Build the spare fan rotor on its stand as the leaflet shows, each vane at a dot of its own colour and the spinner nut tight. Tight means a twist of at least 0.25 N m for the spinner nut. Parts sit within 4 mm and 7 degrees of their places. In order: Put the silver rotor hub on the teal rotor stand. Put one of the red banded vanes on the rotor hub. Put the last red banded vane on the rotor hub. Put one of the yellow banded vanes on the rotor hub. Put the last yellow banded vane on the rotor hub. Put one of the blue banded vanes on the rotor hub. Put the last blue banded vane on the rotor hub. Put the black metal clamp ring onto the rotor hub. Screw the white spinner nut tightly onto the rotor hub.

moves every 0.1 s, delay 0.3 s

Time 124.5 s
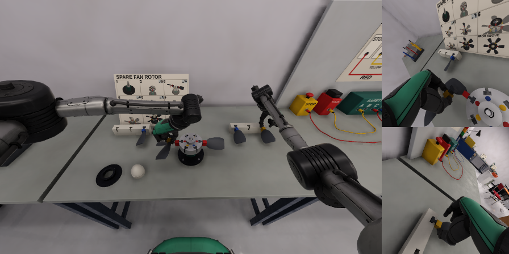C543 R601618376500600500600500502019t515523624i515571626m506543574r490541565l479539559e578572290 L481602334498600497590500457003t517465624i516441626m507455562r489457556l478458551e426537298 E500539

L510502495e509498501
L503501498499501499500
hold
hold
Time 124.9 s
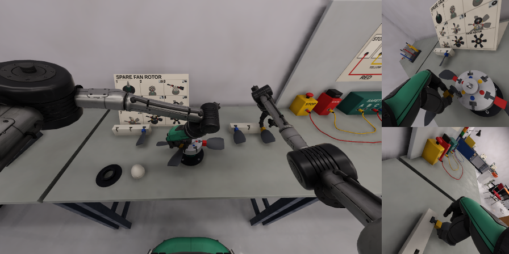C543 R601618376500600500600500502019t515523624i515571626m506544574r490541565l479539559e577572290 L492605328498600497588501452003t517465624i516441626m507455562r489457556l478458551e437530300 E500539

hold
L501500500501502500500
L500501500501504500500
L499501500501506500500
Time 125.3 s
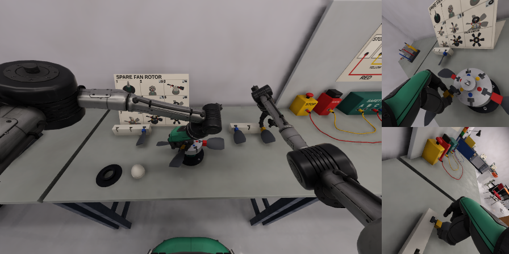C543 R601618376500600500600500502019t515523624i515571626m506543574r490541565l479539559e578572290 L494605328498600496587500451003t517465624i516441626m507455562r489457556l478458551e437531300 E500539

L499502500501507501500
L500502501501508501500
L500502500501509500500t503469485
L500502500501507500500
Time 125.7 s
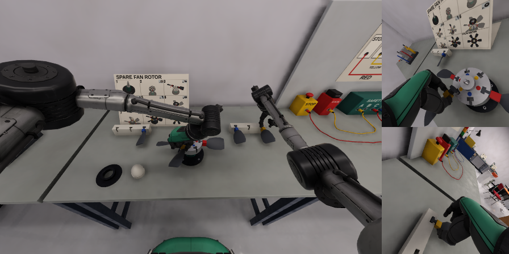C543 R601618376500600500600500502019t515523624i515571626m506543574r490541565l479539559e578572290 L493605328498600498585500447003t517465624i516441626m507455562r489457556l478458551e436531300 E500539

L499502500501505500500
L500501500
hold
hold
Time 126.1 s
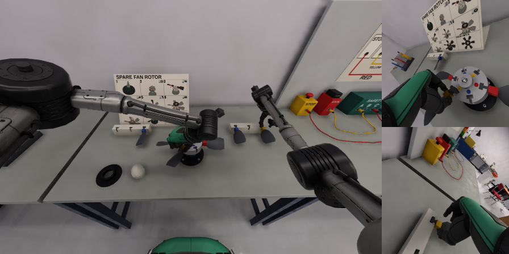C543 R601618376500600500600500502019t515523624i515571626m506543574r490541565l479539559e578572290 L493606328497600499578502437003t516465624i516441626m507455562r489457556l478458551e435530299 E500539

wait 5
L500500499
L500501499
hold
L499501500
hold
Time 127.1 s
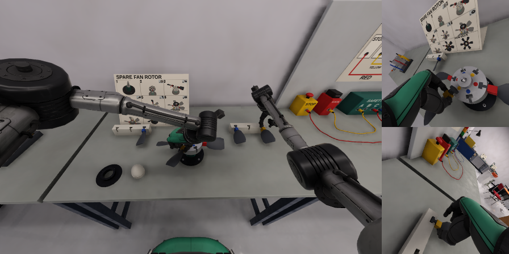C543 R601618376500600500600500502019t515523624i515571626m506543574r490541565l479539559e578572290 L493607328497600500577502436003t516465624i516441626m507455562r489457556l478458551e435530299 E500539

L500501500
hold
L500501500
Lt502469485
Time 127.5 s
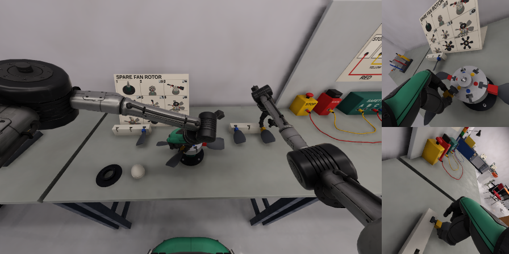C543 R601618376500600500600500502019t515523624i515571626m506543574r490541565l479539559e578572290 L493607328497600500577502436003t516465624i516441626m507455562r489457556l478458551e435530299 E500539

L500501499
L500501499
L500502499
hold
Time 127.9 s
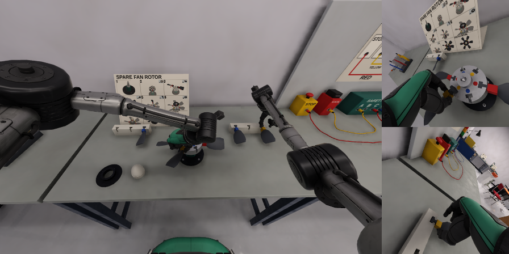C543 R601618376500600500600500502019t515523624i515571626m506543574r490541565l479539559e578572290 L493608328497600500577502436003t516465624i516441626m507455562r489457556l478458551e435531299 E500539

L500502499
L500502499
L500502500
L500502500
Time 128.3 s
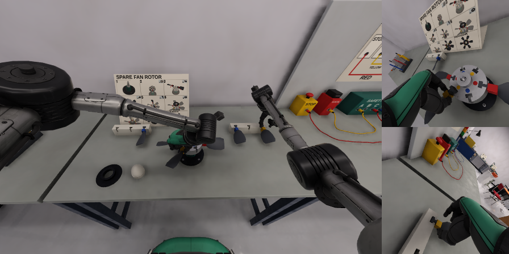C543 R601618376500600500600500502019t515523624i515571626m506543574r490541565l479539559e578572290 L493608328497600500577502436003t515465624i516441626m507455562r489457556l478458551e435531299 E500539

L500503499
L500504499
L500504499
L500504499
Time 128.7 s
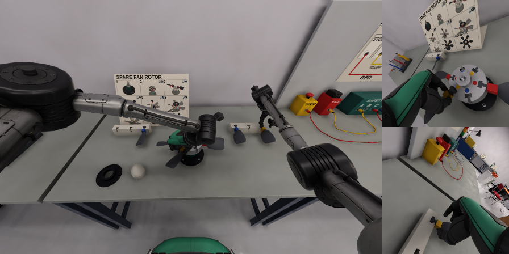C543 R601618376500600500600500502019t515523624i515571626m506543574r490541565l479539559e578572290 L493609328497600500577502436003t515465624i516441626m507455562r489457556l478458551e435532300 E500539

L500503499
L500503499
L500503499
hold
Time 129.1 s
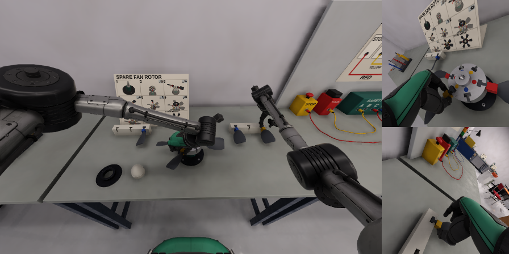C543 R601618376500600500600500502019t515523624i515571626m506543574r490541565l479539559e578572290 L493611328497600500577502436003t515465624i516441626m507455562r489457556l478458551e435532300 E500539

L500502499
hold
L500501499
L500501499
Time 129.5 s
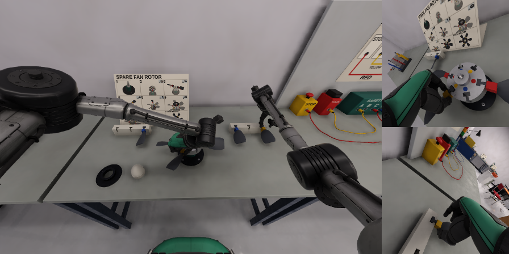C543 R601618376500600500600500502019t515523624i515571626m506543574r490541565l479539559e578572290 L493612328497600500577502436003t515465624i516441626m507455562r489457556l478458551e435533300 E500539

hold
L500501499
Le501497500
L500501500
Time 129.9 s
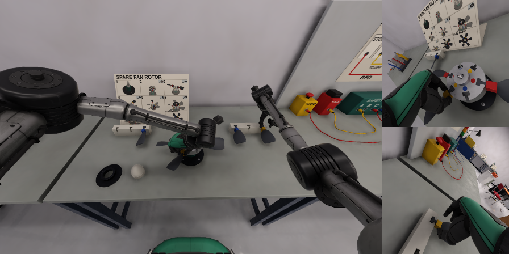C543 R601618376500600500600500502019t515523624i515571626m506543574r490541565l479539559e578572290 L493613328497600500577502436003t515465624i516441626m507455562r489457556l478458551e436533300 E500539

L500501500
hold
hold
L500501500
